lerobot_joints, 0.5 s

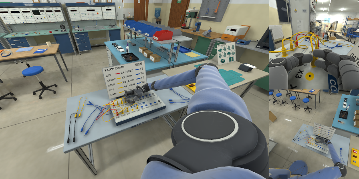R joints 58 75 -97 80 7 71 148, 684 -507 73, 19 97 -13, 98 -19 0, 1, tips 0 -15 160, 15 5 160, -15 12 161. Torso joints 729. Base. Head -44 38. Camera 116 -70 756, 56 -55 -62, -70 -71 0
{"j1.pos": 57.5, "j2.pos": 75.0, "j3.pos": -96.5, "j4.pos": 80.2, "j5.pos": 6.6, "j6.pos": 71.3, "j7.pos": 148.4, "grip.pos": 1, "thumb_x.pos": 0.0, "thumb_y.pos": -14.7, "thumb_z.pos": 159.9, "index_x.pos": 15.2, "index_y.pos": 5.5, "index_z.pos": 160.4, "middle_x.pos": -15.2, "middle_y.pos": 12.1, "middle_z.pos": 161.5, "t1.pos": 728.5, "forward.pos": 0.0, "left.pos": 0.0, "turn_left.pos": 0.0, "pan.pos": -44.5, "tilt.pos": 38.1}

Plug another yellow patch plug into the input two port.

{"j1.pos": 57.7, "j2.pos": 75.0, "j3.pos": -96.7, "j4.pos": 80.2, "j5.pos": 6.5, "j6.pos": 71.2, "j7.pos": 148.2, "grip.pos": 13, "thumb_x.pos": 0.0, "thumb_y.pos": -23.5, "thumb_z.pos": 159.5, "index_x.pos": 15.2, "index_y.pos": 20.3, "index_z.pos": 159.8, "middle_x.pos": -15.2, "middle_y.pos": 21.6, "middle_z.pos": 160.0, "t1.pos": 728.7, "forward.pos": 0.0, "left.pos": 0.0, "turn_left.pos": 0.0, "pan.pos": -44.4, "tilt.pos": 38.1}
